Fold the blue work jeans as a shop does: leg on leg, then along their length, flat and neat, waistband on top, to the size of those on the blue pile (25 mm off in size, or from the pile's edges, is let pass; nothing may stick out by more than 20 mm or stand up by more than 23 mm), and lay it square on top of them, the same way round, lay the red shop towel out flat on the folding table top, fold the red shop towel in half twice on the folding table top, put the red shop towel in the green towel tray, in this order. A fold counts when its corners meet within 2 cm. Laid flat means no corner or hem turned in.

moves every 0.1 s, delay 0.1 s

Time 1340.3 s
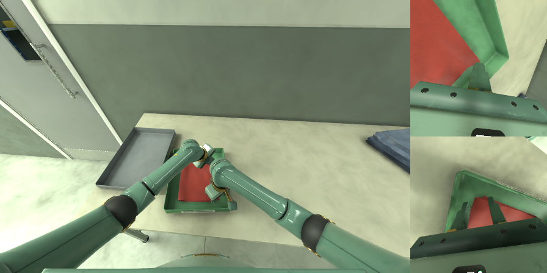C545 R516652308499600499418499442039e576607268 L513649356544582537561442554000e444602277 E500546

R499501499 L500504502
R499502499 L500504502
R499502499 L500504502
R499502499 L499505502
R499502500 L499505502501501500500
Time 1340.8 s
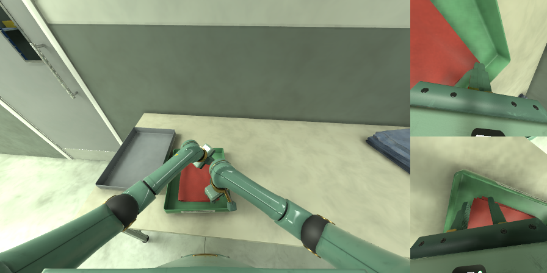C545 R515653308499600499418499442039e576607268 L513651357544582537561442554000e445601278 E500546

R499502500 L500504502
L501504502
R500502499 L501504502
R500502500 L499504503
R500503500 L499504503
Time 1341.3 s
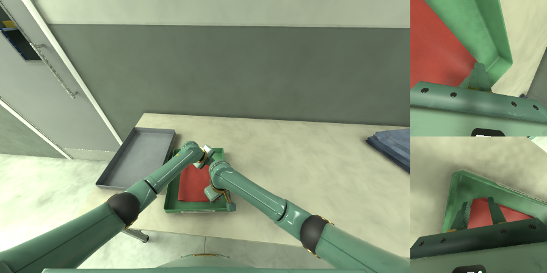C545 R515655308499600499418499442039e576607268 L513654359545581537562442553000e446600279 E500546

R500502499 L499505503
R500502499 L500505502
R500502499 L499505502
hold
hold
